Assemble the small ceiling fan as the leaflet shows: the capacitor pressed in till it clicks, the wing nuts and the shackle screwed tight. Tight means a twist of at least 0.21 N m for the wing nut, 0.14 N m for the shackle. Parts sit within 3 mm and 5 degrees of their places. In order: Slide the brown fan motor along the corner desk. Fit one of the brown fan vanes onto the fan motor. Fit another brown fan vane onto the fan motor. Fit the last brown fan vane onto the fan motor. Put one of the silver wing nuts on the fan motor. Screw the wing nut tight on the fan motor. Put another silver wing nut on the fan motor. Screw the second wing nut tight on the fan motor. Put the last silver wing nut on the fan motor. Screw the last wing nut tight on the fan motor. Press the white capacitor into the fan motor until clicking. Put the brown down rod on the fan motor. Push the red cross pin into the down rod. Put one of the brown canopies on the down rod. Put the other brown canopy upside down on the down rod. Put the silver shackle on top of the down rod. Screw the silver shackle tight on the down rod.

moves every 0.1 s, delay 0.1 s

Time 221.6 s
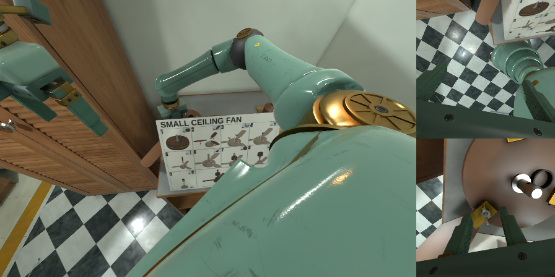C554 R459629360500600500587500550020e524541352 L435549293500600500596500471110e399503231 E454554

hold
hold
R500500500500499500500
R500499500500494500500
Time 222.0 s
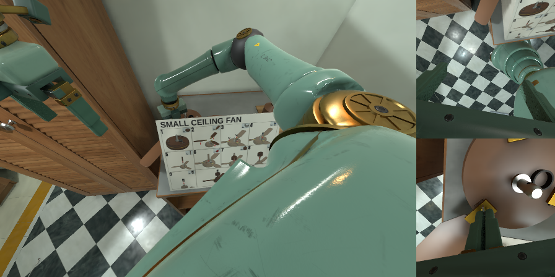C554 R459629360500600500586500551002e523541352 L435549293500600500596500471110e399503231 E454554

R500499500500486500500
R500500500500469500500
R500500500500454501500
R500500500500448500500
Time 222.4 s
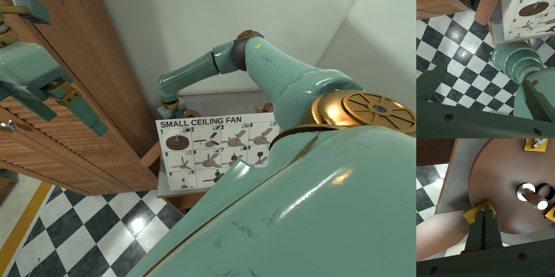C554 R459629360500600500559500581002e525543352 L435549293500600500596500471110e399503231 E454554

R500499499500447500500
R500499499500447500500e502504500
R500499498500447500500
R499499498500447500500
